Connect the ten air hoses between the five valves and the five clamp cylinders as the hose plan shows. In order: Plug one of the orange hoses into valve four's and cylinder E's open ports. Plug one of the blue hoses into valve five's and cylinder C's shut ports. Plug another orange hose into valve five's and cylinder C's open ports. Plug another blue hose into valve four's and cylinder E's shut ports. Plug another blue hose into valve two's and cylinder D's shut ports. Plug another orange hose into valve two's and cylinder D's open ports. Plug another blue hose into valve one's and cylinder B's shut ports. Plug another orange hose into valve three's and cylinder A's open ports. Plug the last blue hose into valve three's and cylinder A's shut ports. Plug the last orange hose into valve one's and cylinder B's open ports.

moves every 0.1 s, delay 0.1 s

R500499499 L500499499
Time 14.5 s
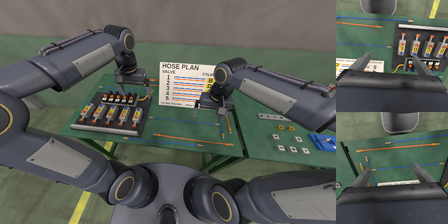C554 R544607321500600500401500514110e578534252 L462594343500600500401500514110e427534273 E508553

R500497499 L500497499
R500490499e500491500 L500490499e500491500
R500481499e500482500 L500481499e500482500
R500474499e500476500 L500474499e500476500
R500473499e500478500 L500473498e500478500
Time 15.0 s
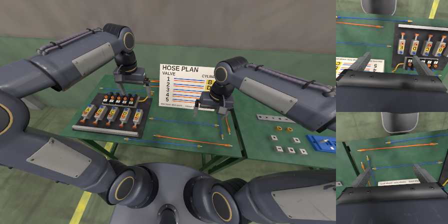C554 R544606321500600500401500514110e578535252 L462594343500600500401500514110e427535273 E508553

R500475499e500478500 L500475499e500478500
R500480499e500478500 L500480499e500478500
R500488498e500481501 L500488499e500481501
hold
hold
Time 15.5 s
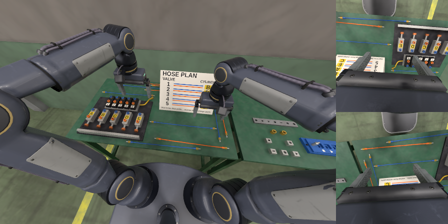C554 R544607321500600500401500514110e578534252 L462594343500600500401500514110e427535273 E508553

R500500499
hold
hold
E494505
E479517
E466528
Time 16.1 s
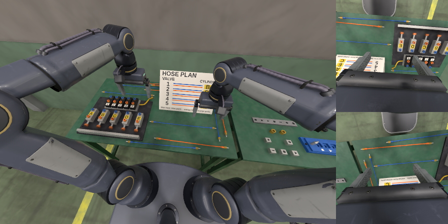C554 R543607321500600500401500513110e578534253 L461594342500600500401500513110e427534272 E507554

E466528
hold
hold
hold
hold
